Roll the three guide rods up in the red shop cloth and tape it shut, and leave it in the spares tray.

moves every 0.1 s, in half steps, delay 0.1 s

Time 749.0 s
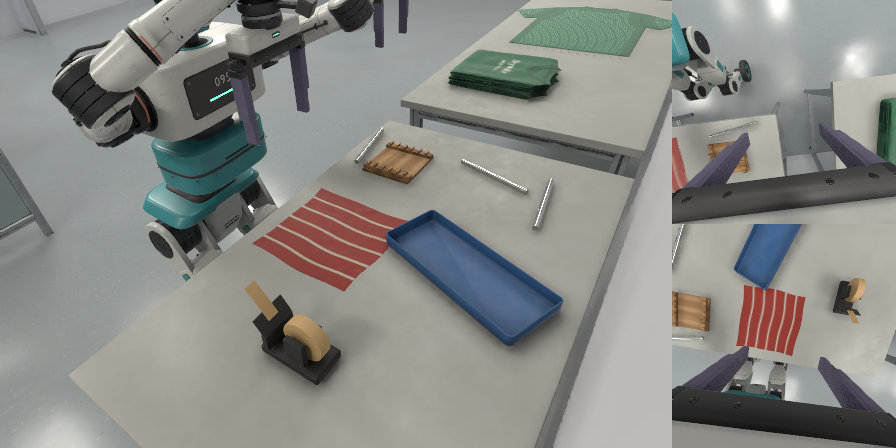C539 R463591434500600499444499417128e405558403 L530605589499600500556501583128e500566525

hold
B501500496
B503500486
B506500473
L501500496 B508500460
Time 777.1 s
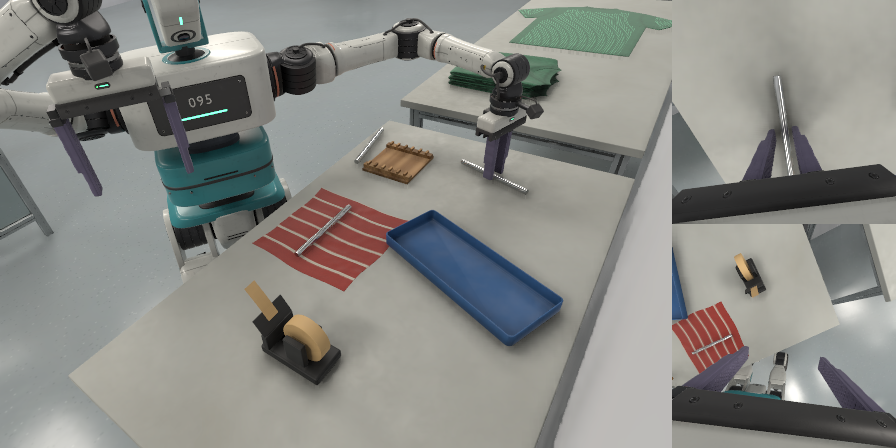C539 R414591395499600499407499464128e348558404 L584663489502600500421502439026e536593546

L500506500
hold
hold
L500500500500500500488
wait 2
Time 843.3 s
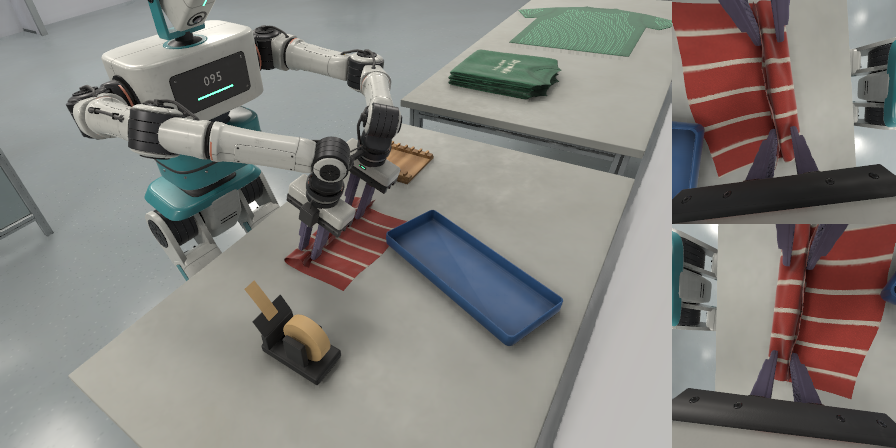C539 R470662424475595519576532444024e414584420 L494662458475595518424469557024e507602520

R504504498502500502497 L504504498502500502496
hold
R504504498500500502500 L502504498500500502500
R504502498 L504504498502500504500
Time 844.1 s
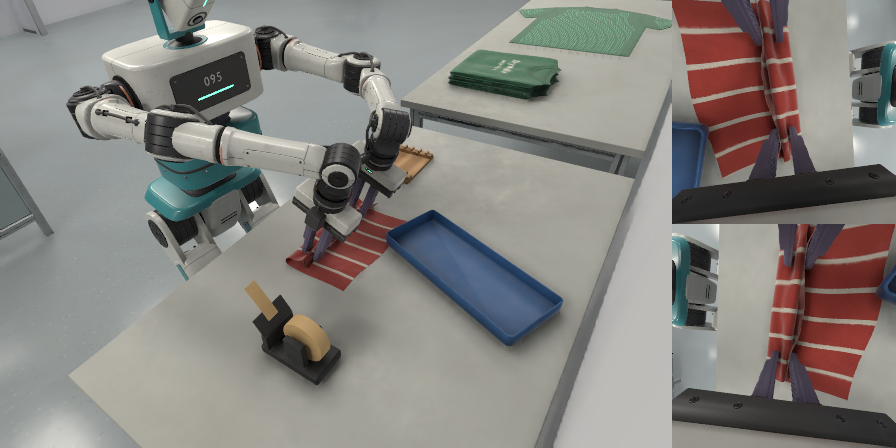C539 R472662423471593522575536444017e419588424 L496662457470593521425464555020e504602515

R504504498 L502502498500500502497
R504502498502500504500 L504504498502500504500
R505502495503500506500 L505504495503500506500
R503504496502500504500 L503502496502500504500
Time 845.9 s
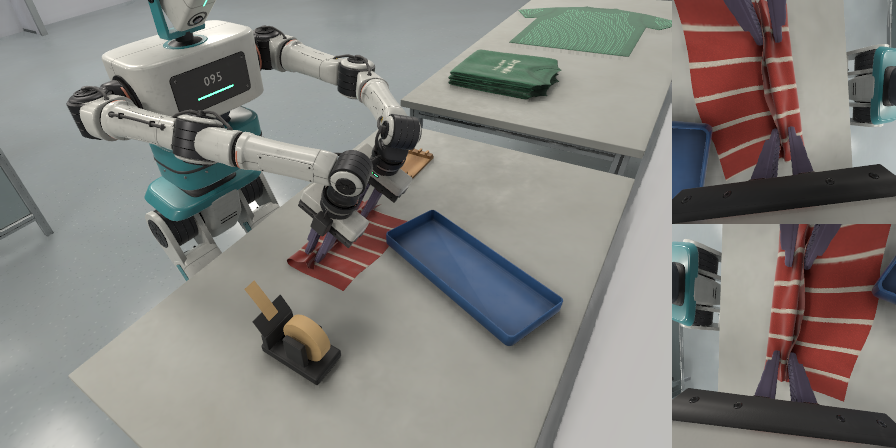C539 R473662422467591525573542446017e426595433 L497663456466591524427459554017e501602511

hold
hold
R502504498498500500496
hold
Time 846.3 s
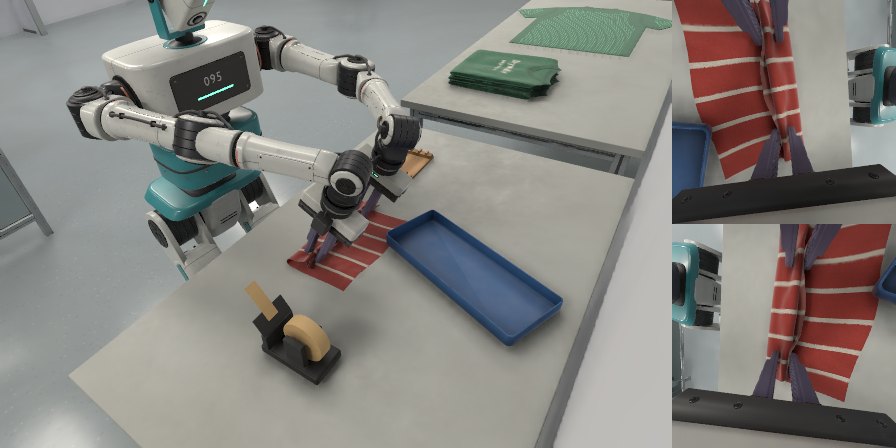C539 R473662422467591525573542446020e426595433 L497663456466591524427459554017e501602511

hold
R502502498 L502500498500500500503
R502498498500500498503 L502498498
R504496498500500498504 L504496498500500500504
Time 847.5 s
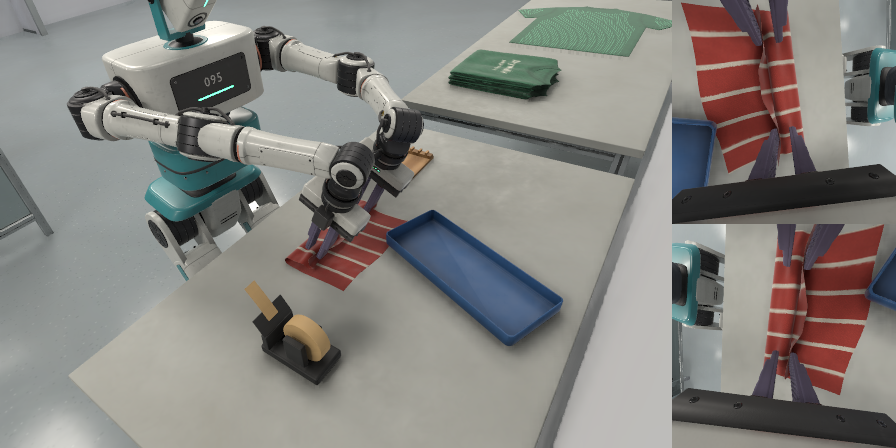C539 R474658421468591524574540446021e426593434 L498659456467591523426460554021e501600511

R491496509492500487500 L491498507492500487500e527490537
R489498509490500483493 L487500508488500485489
R487498512488500481500 L487496510486500484500
R485500512488500481500 L487498510486500484487
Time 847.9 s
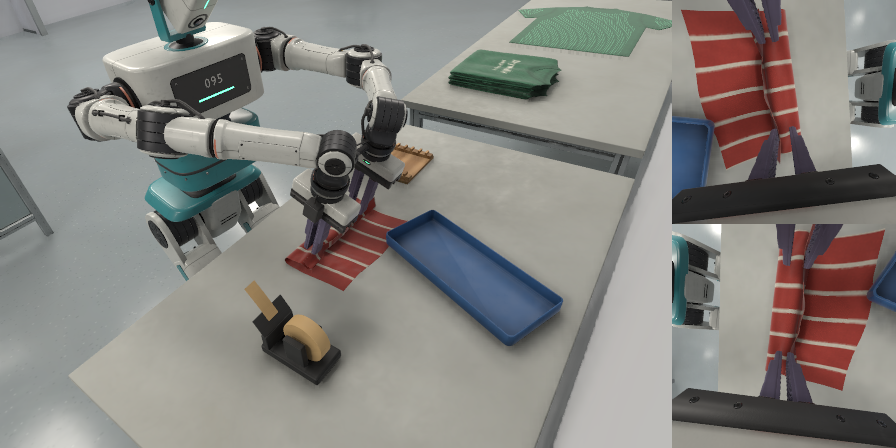C539 R472658422476595518577530443009e415583420 L496658457476596517423470557021e507598519

R485500512490500483500 L487500508488500483500
R485500510488500483491 L487500510488500483494
R487500510488500483500 L489500509488500483500
R487500510488500483500 L489498509488500485500
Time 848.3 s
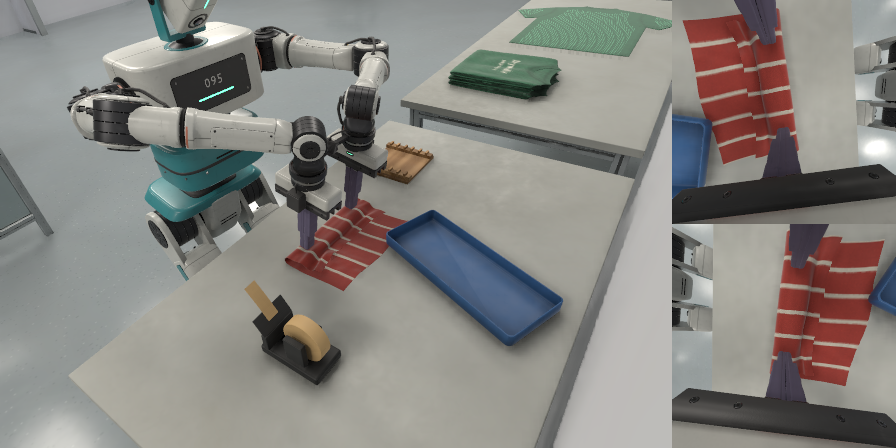C539 R469657425489599508580513441000e403574413 L493658459489599507420487559000e511597527

R489502507490500487500 L491500507488500487500
R493502507493500489500 L493504505491500491500
R497504504 L496506502495500495500
R498504502 L498506502
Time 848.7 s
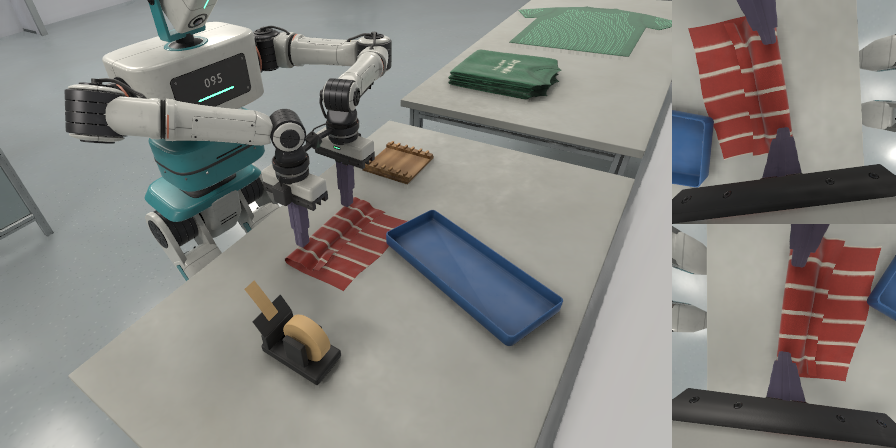C539 R466658427500600500580500440000e397569411 L491658461499600498420500560000e513596532

R498504500 L500504500
R500502500500498500500
hold
R500500500500500500500
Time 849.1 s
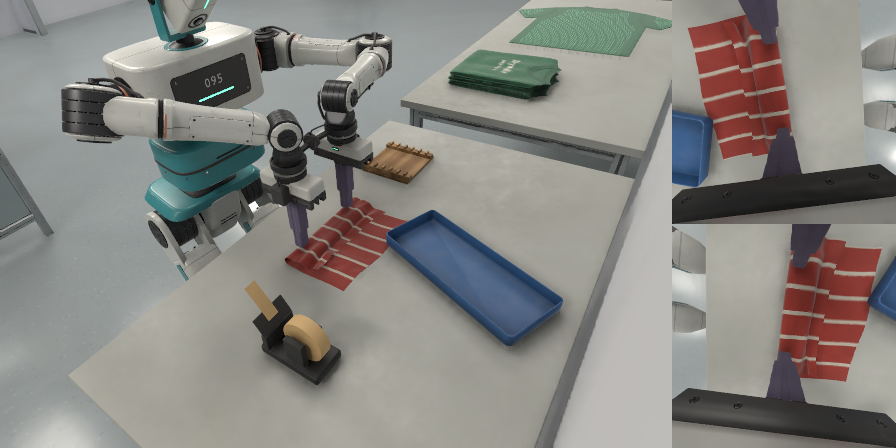C539 R466658427501600499581499441000e396569410 L491659461500600498420501559000e513596532

hold
R498502500 L500502502
R496504502 L498506502
R497508504 L496508502
R496508502 L496508502
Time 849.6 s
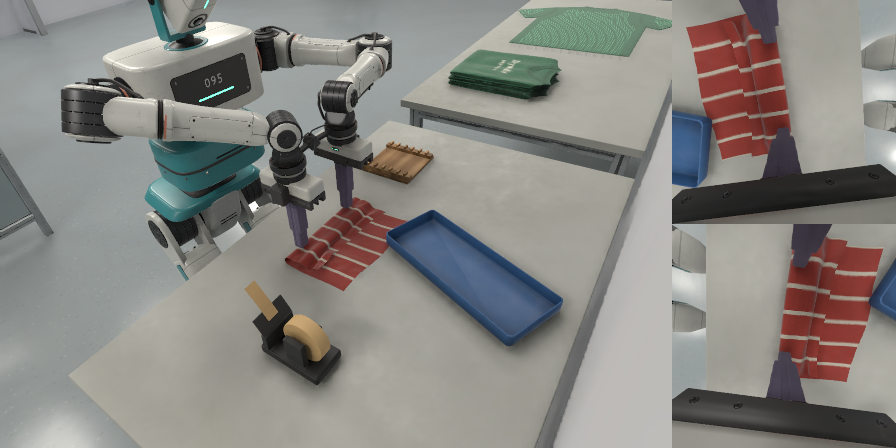C539 R466659427501600499581499441000e396569410 L491659461500600498420501559000e513596533

R496508501 L498508500
hold
R500502500
L500500500
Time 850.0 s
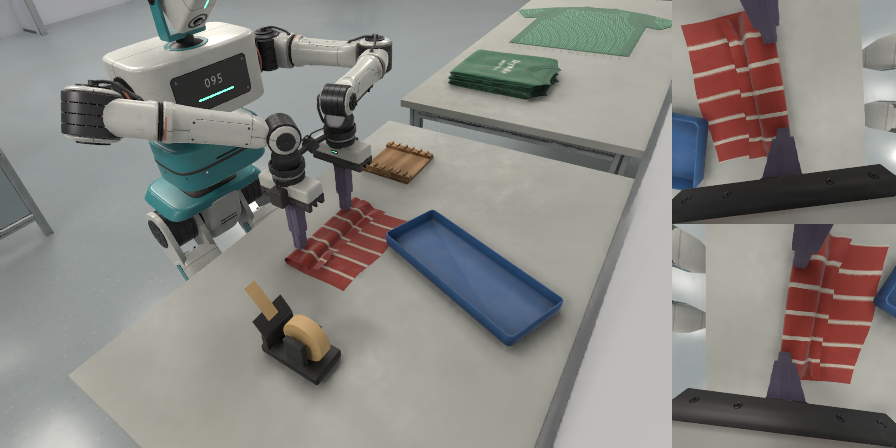C539 R465660428501600499580499441000e396570410 L490661461500600498420501559000e514597533

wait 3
R500502500
R500504500 L500502500
R500504500 L500504500
R500504500 L500504500
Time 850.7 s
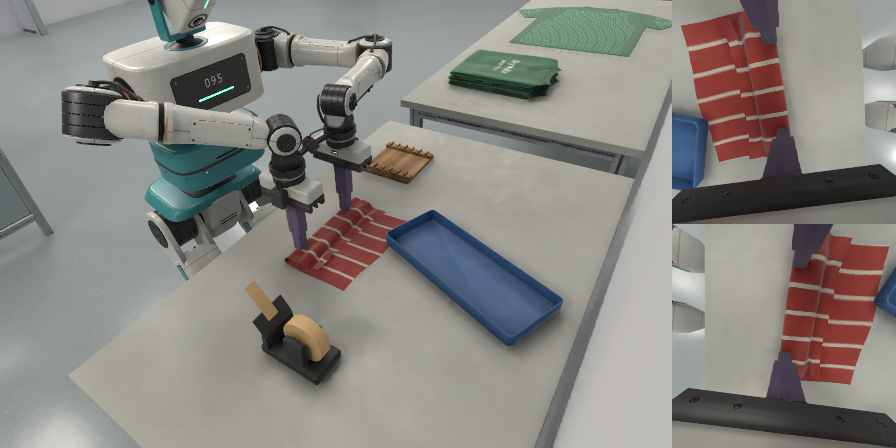C539 R465661428501600499580499441000e396570410 L490661461500600498420501559000e514597533

R502504500 L502504500
R502506498 L504508499
R505504495 L505506495
R503504496 L505504495
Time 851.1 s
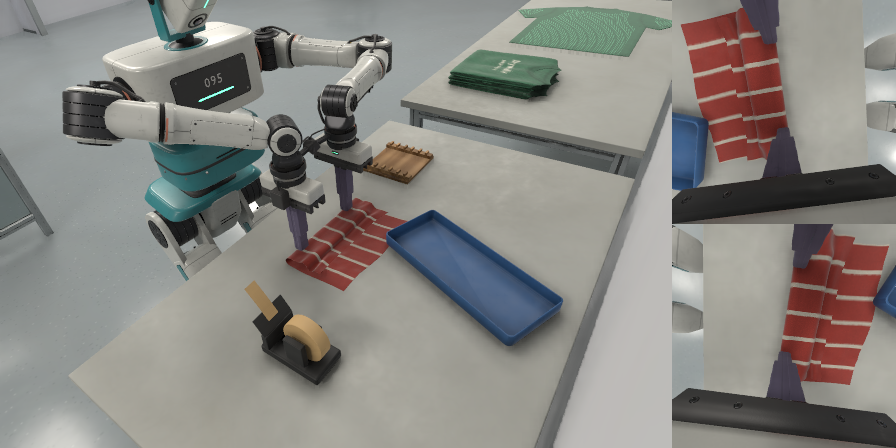C539 R466661427501600499581498441000e397570410 L491661461500600498420501559000e513597533

R505504495 L505504495
R505504495 L505504495
R505504495 L505502495
R505504495 L507502495
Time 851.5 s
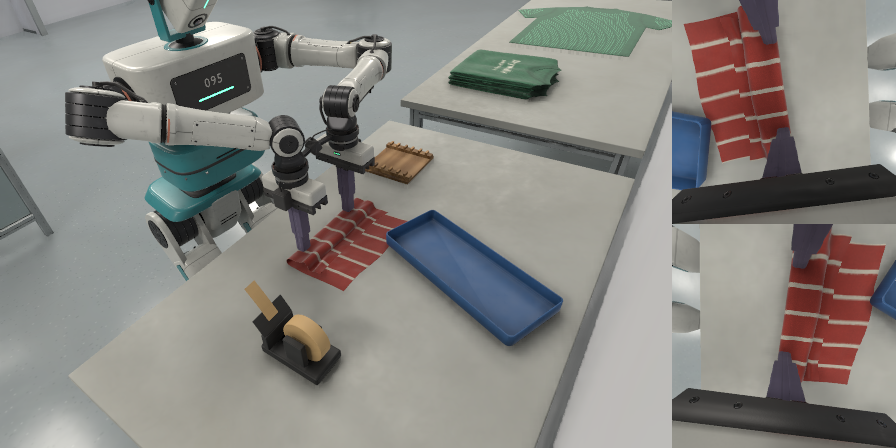C539 R467661426501600499581499441000e397571410 L492661460500600498420501559000e513597532

R505504495 L507504495
R505504495 L505502495
R505504495 L505502495
R505502495 L507504495
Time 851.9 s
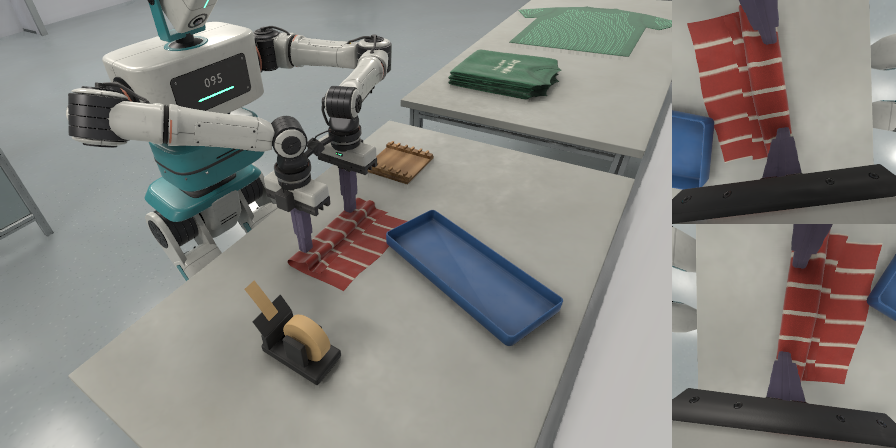C539 R468661425501600499581499441000e398571411 L493661459500600498420501559000e513597532

R505504495 L507502495
R505504495 L505502495
R503504496 L505504495
R503502496 L505504495
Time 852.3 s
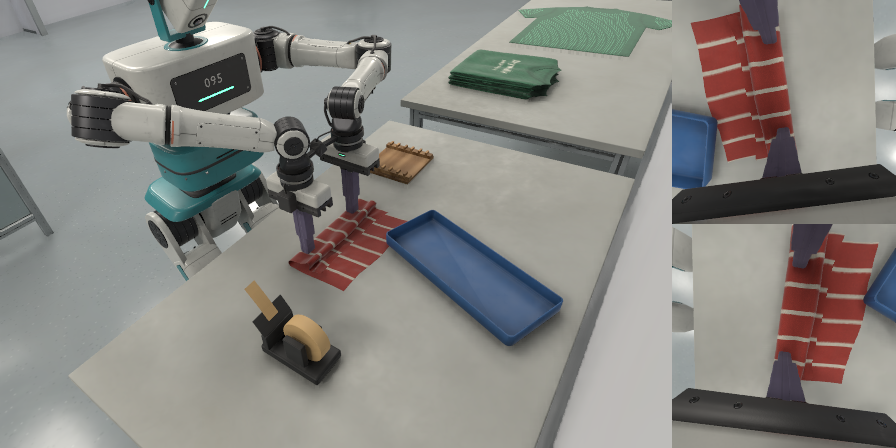C539 R469661425501600499580499441000e399572411 L494661458500600498420501559000e513597531

R504502498 L504502498
R504504498 L504502498
hold
hold
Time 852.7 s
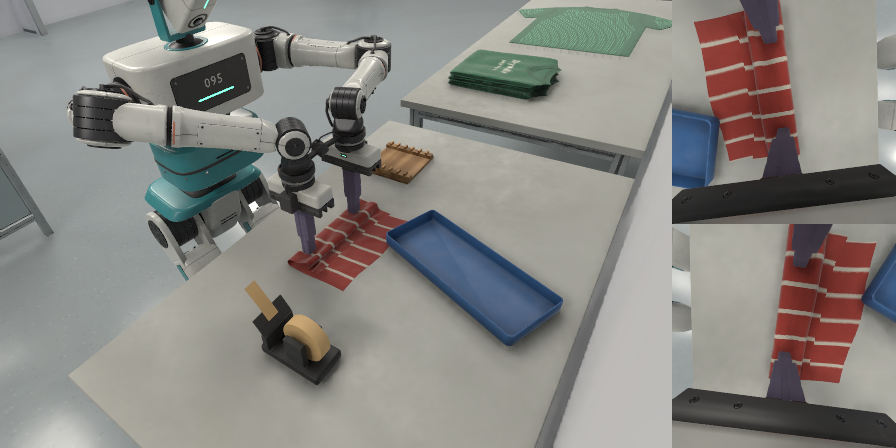C539 R470661424501600499580499441000e399572411 L495661458500600498420501559000e513597531

hold
hold
hold
hold
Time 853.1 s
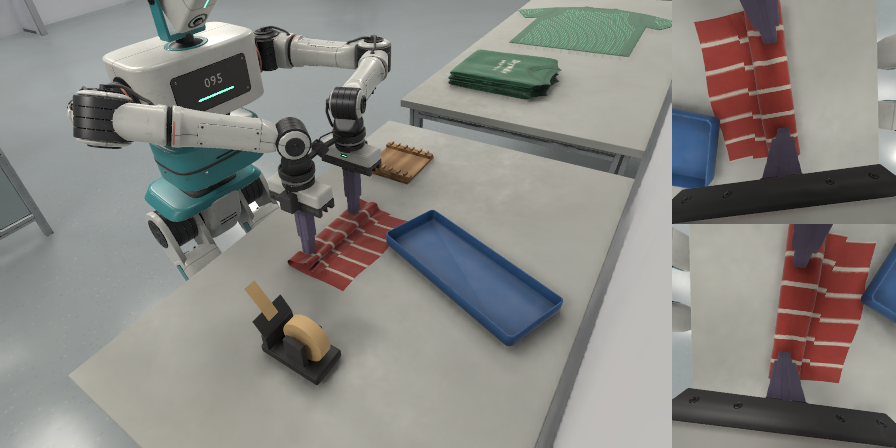C539 R470661424501600499581499441000e399572411 L495661458500600498420501559000e513597531

R500500502
R500498502 L500498500
R500494502 L500494500
R500490500 L502492498
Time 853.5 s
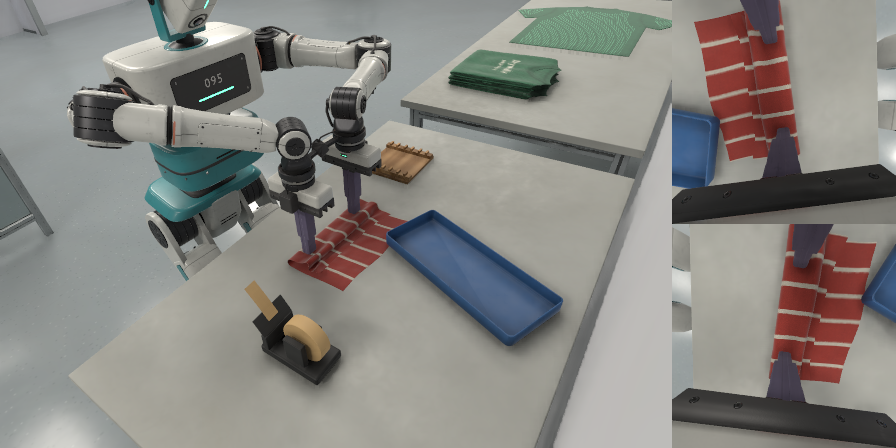C539 R470661424501600499580499441000e399572411 L495661458500600498420501559000e513597531

R504490499 L503492496
R512494496 L507494491
R516500496 L511496489502500500500
R513504494 L511500489
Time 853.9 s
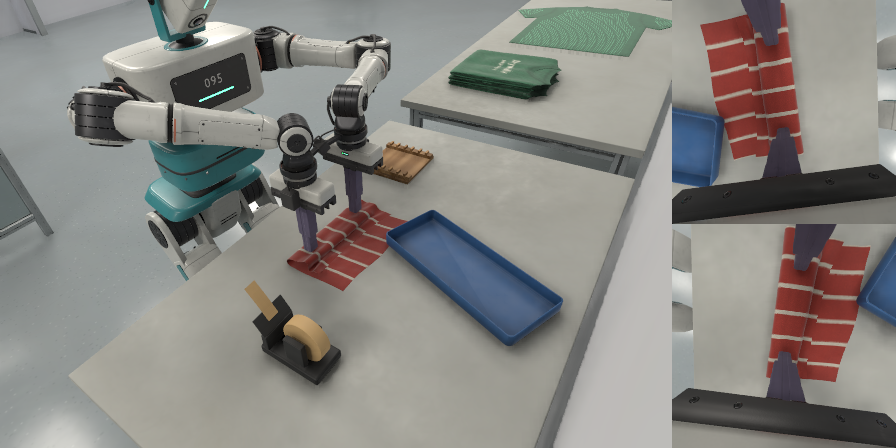C539 R472659424501600499580499441000e401572412 L496659456500600499420501559000e512596529

R509504495 L507506491
R506506497 L503508496
R502506500 L502506500
L500506502
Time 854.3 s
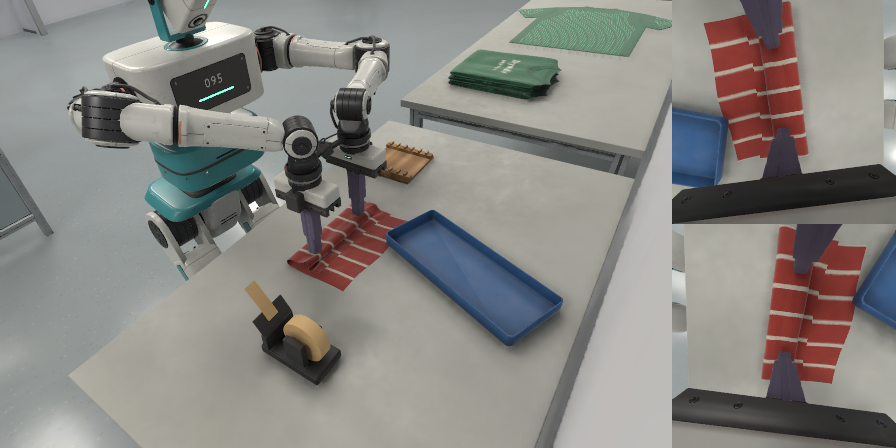C539 R473660423501600499581499441000e402573412 L497660455500600499420501559000e512597528

R500502500
hold
hold
hold
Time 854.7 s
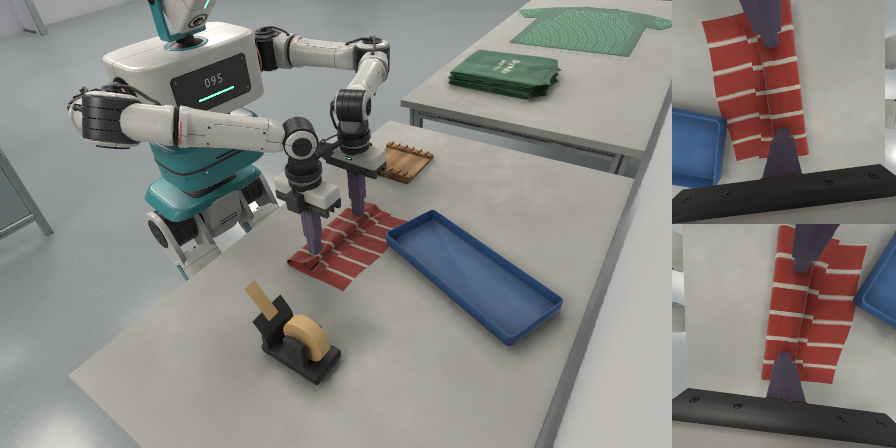C539 R473660423501600499581499441000e402573412 L497661455500600499420501560000e512597528

hold
R500502500 L500502500
R500504500
R500504500 L500504500
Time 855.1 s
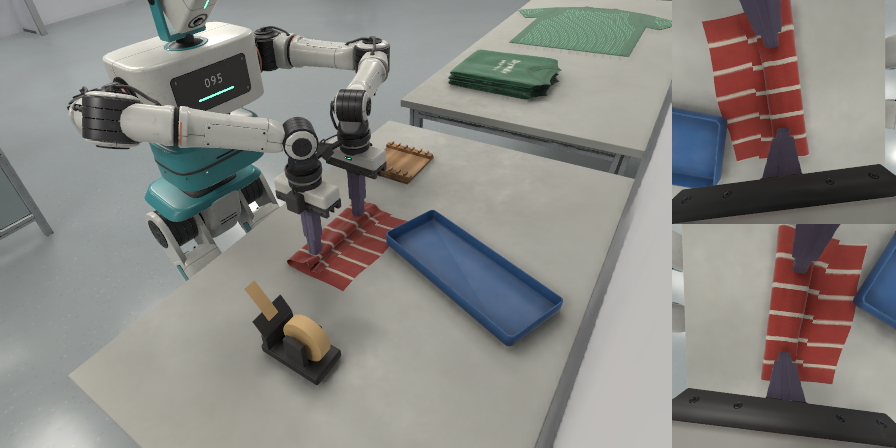C539 R473661423501600499581499441000e402573412 L497661455500600499420501560000e512597528

R500504500
R498504502 L498504502
R495504505 L494504503
R491504505 L493504505
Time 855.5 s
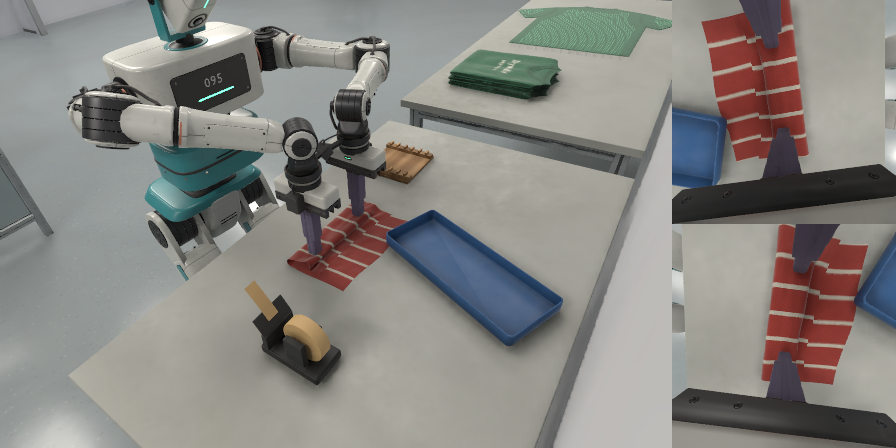C539 R473661423501600499580499441000e402573412 L497661455500600499420501560000e512597528

R491504505 L491504507
R491504507 L491504507
R489504507 L491504507
R489504506 L491504507
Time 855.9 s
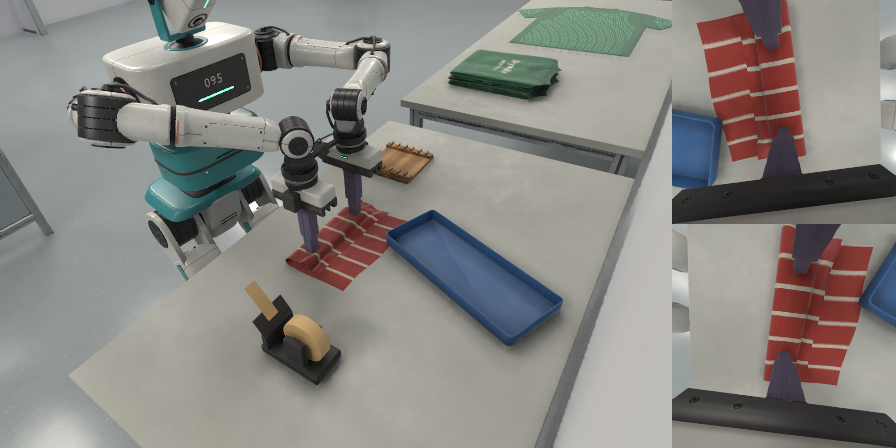C539 R471661425501600499581498441000e400572412 L495661457500600499420501560000e512597529

R489504506 L491504507
R489502507 L491504507
R491504507 L491504507
R491504507 L491504507
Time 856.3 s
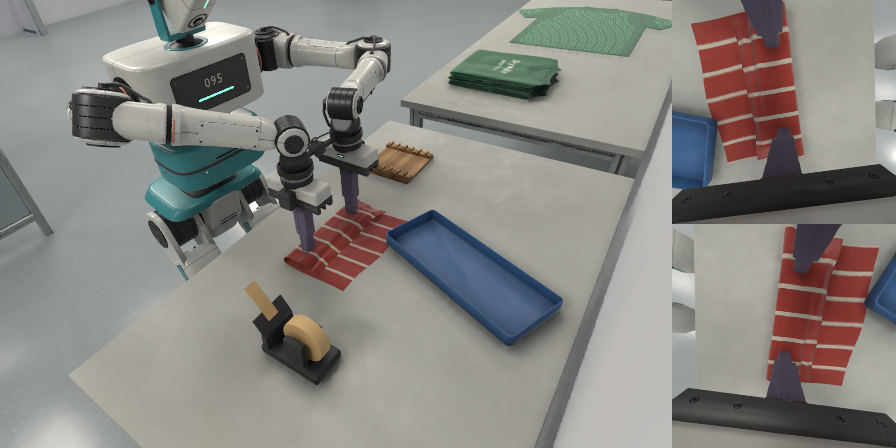C539 R469661426501600499581498441000e399572411 L493661458500600499420501559000e513597530

R491504505 L491504507
R489502506 L489504507
R489504507502500502500 L491504507
R491504507 L491504507
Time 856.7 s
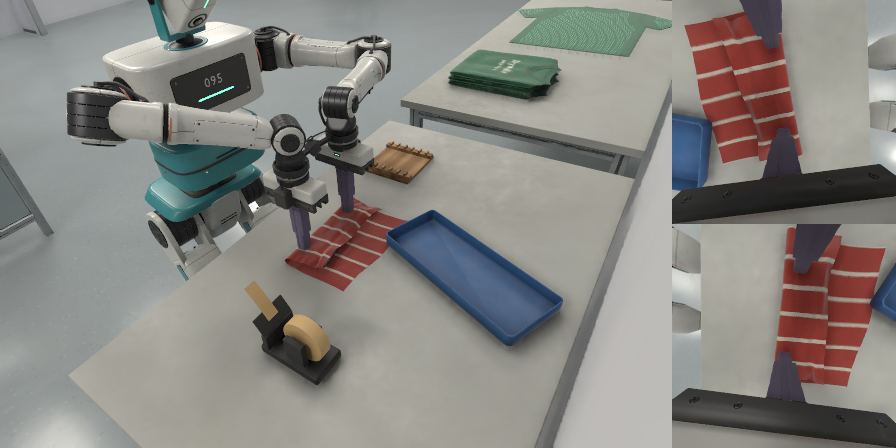C539 R467661428501600499581499441000e398571411 L491661460500600499420501560000e513597531

R491504507 L491504509
R491502507 L491504509
R491502507 L493502507
R491504507 L491504507
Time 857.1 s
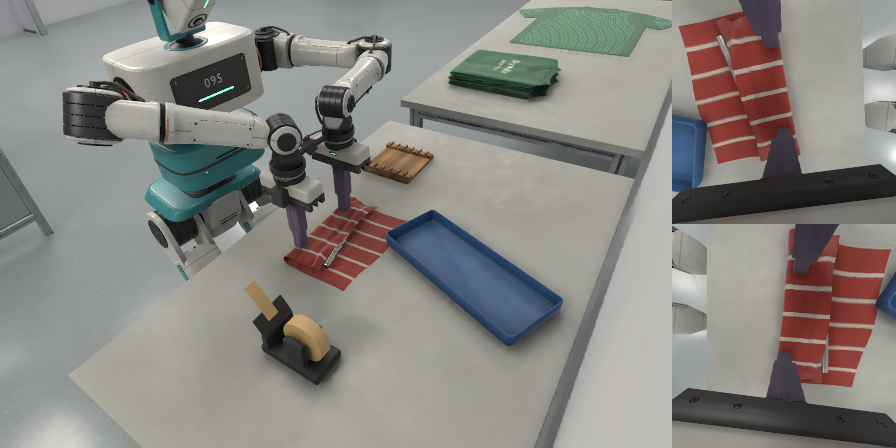C539 R465661429501600500580499441000e397570410 L489661461500600498420501560000e513598532

R491502505 L491504507
R491502505 L491504509
R491502507 L491504509
R491502507 L491504507
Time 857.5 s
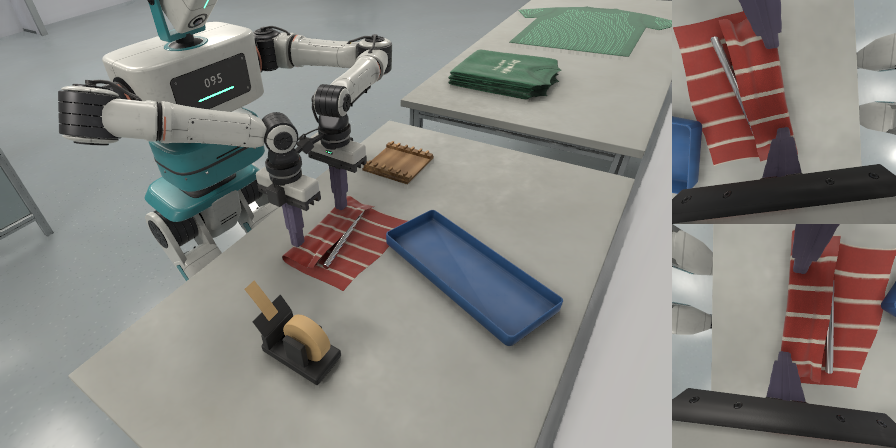C539 R463661431501600500581499441000e395570410 L487661463500600499420501559000e513598532

R491502507 L491504507
R491504507 L491504509
R491502505 L491504509
R491502505 L493504507
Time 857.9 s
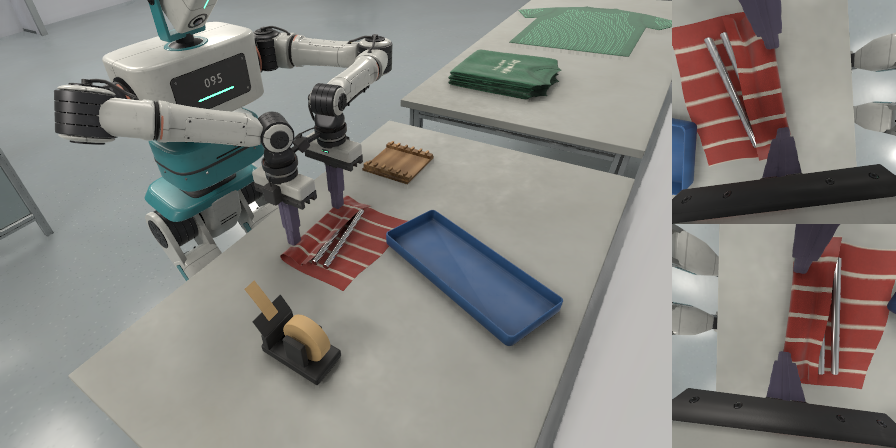C539 R461661432501600500581499441000e394569409 L485661464500600498420501559000e514598533

R493500505 L493504507
R495502505 L495504507
L497504504
hold
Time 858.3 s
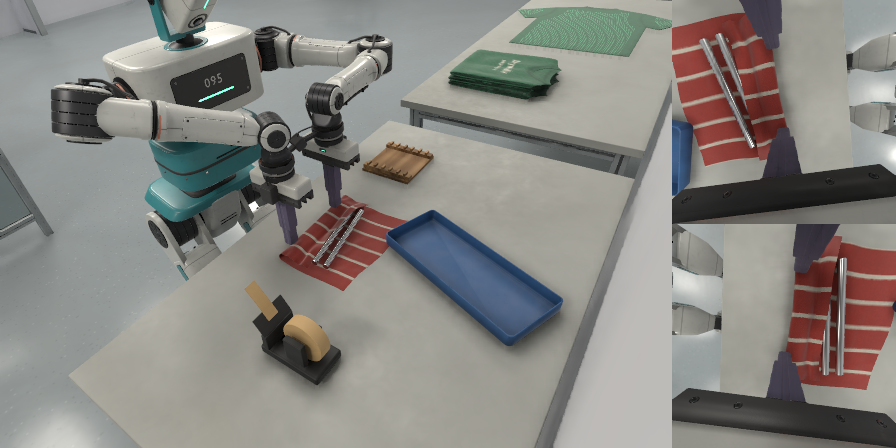C539 R459661433501600500581499441000e393569409 L484661465500600498420501560000e514598534

hold
hold
hold
hold
R500498500 L500500502
